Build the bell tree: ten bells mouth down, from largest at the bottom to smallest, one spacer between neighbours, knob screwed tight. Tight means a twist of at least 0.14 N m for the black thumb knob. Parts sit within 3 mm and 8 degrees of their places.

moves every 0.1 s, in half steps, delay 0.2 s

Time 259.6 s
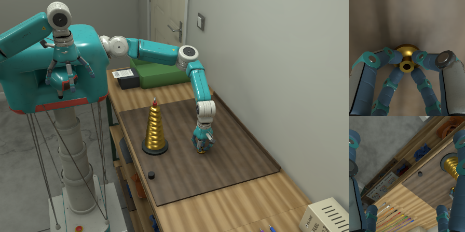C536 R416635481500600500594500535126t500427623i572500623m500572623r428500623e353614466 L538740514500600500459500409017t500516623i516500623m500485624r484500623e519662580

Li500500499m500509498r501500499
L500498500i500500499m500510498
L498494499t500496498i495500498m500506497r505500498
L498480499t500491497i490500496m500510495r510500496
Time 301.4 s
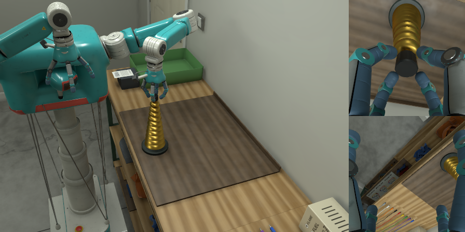C536 R416636481500600500594500535126t500427623i572500623m500572623r428500623e353614466 L485676520500600500400500506036t500525624i525500624m500475624r475500623e515622586

L498496501500390500500
L499496502499390502500
L500496500500390500500
L499496502500390500500
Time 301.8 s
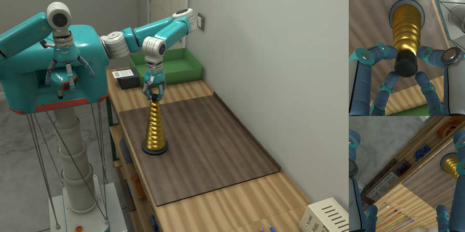C536 R416636481500600500594500535126t500427623i572500623m500572623r428500623e353614466 L485676520500600500427500431036t500525624i525500624m500475624r475500623e515621586

L499496502500392500500
L499496502500392500500
L499496502500390500500
L499496502500390500500
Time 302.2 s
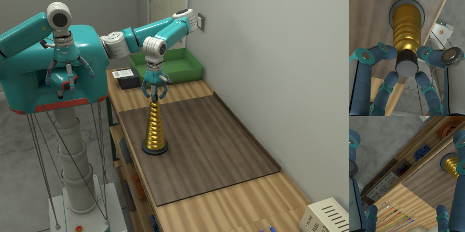C536 R416636481500600500594500535126t500427623i572500623m500572623r428500623e353614466 L485676520500600500500500400036t500525624i525500624m500475624r475500623e515621587

L499498502500390500500
L500498500500390500500e498494499
L500498500500390500500
L498496501500392500500
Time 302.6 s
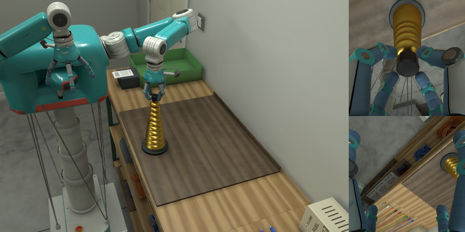C536 R416636481500600500594500535126t500427623i572500623m500572623r428500623e353614466 L485676521500600500573500432036t500525624i525500624m500475624r475500623e515621587

L499496504500392500500
L499496502500390500500
L499498502500390500500
L499498502500398500500
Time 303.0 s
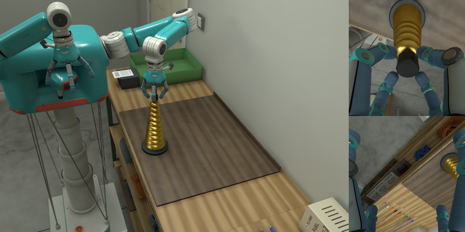C536 R416636481500600500594500535126t500427623i572500623m500572623r428500623e353614466 L485676521500600499600500507036t500525624i525500624m500475624r475500623e515621587

L499496502500436500500
hold
L499496502500496500500
hold
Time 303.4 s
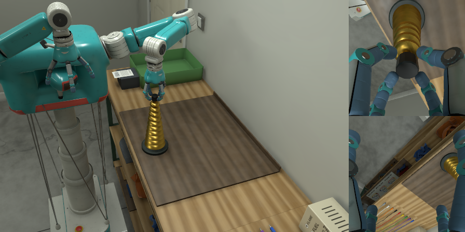C536 R416636481500600500594500535126t500427623i572500623m500572623r428500623e353614466 L485676521500600500573500568036t500525624i525500624m500475624r475500623e515621587

hold
Lt500494500i494500500m500505500r504500500
Lm500506500r505500500
Lt500493500i493500500m500506500r505500500
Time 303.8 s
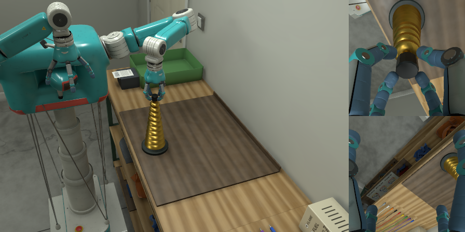C536 R416636481500600500594500535126t500427623i572500623m500572623r428500623e353614466 L485676521500600500572500570036t500525624i525500624m500475624r475500623e515621587

Lt500493499i493500499m500506499r505500499
Lt500493499i493500499m500501499r501500499
Lt500496498i496500498m500505498r503500499
Lt500493496i490500495m500512495r510500496
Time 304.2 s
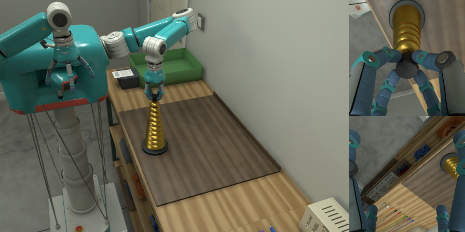C536 R416636481500600500594500535126t500427623i572500623m500572623r428500623e353614466 L485676521500600500572500569024t500517624i517500624m500479624r479500623e515621587

Lt500491495i487500493m500516493r514500494
L498496499500508500500i488500494m500514494
L500496500500546500500r512500495
L500496500500586500500
L498496499500604500500t500490496i487500494m500514494r513500495
L498496499500610500500e498494499
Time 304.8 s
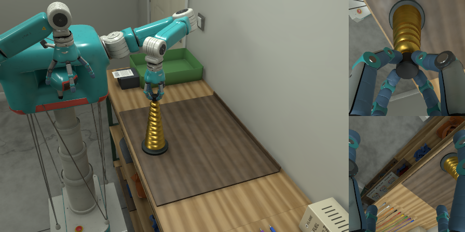C536 R416636481500600500594500535126t500427623i572500623m500572623r428500623e353614466 L485676521500600500581500558022t500517623i517500623m500481623r480500623e515621587

L498496499500610500500t500489495i486500493m500516493r514500494
L498496499498610499500t500488494i484500492m500517492r516500493
L496496501500610500500t500487493i483500491m500518491r517500492
L496496501500610500500r516500492
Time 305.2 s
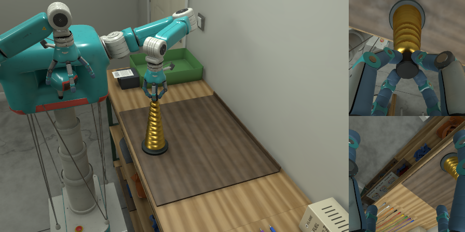C536 R416636481500600500594500535126t500427623i572500623m500572623r428500623e353614466 L485676521500600500599500483022t500517624i517500623m500481623r481500623e515620587

L496496501500610500500
L495494503500610500500
L497494503500610500500
L497496503500610500500
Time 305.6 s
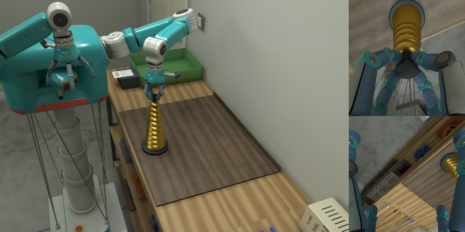C536 R416636481500600500594500535126t500427623i572500623m500572623r428500623e353614466 L486676520500600500555500416022t500517623i517500623m500482623r481500623e515621587

L496496505500610500500
L496494505500610500500
L496494505500610500500
L498496506500610500500e498494501
